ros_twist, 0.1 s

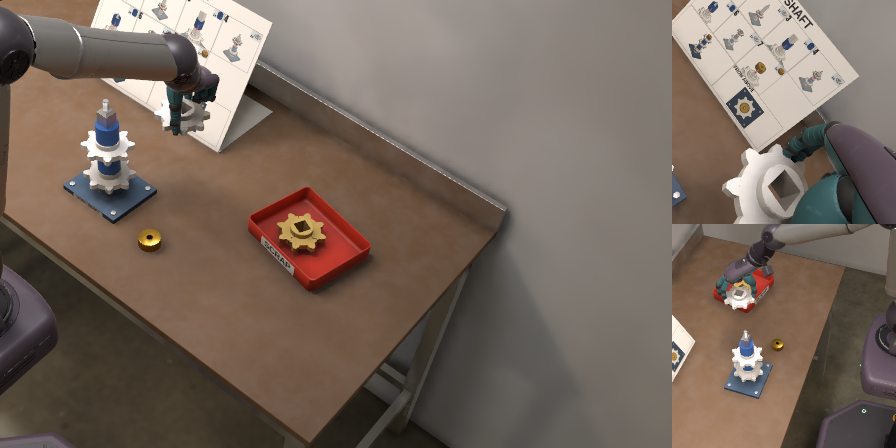R 569 7 244, 0 0 -100, 94 35 0, 75, tips 15 3 124, 23 90 125, 7 96 125, -10 43 56, -22 42 51. Camera -409 -765 1320, 63 28 -73, 54 -83 15

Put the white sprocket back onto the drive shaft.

twist: {linear: {x: -0.029, y: 0.075, z: 0.091}, angular: {x: 0.00, y: 0.00, z: 0.00}}
gripper: {position: 0.060}
thumb: {thumb_x: 0.000, thumb_y: 0.000, thumb_z: 0.000}
index: {index_x: 0.000, index_y: 0.000, index_z: 0.000}
middle: {middle_x: 0.000, middle_y: 0.000, middle_z: 0.000}
ring: {ring_x: 0.000, ring_y: 0.000, ring_z: 0.000}
little: {little_x: 0.000, little_y: 0.000, little_z: 0.000}
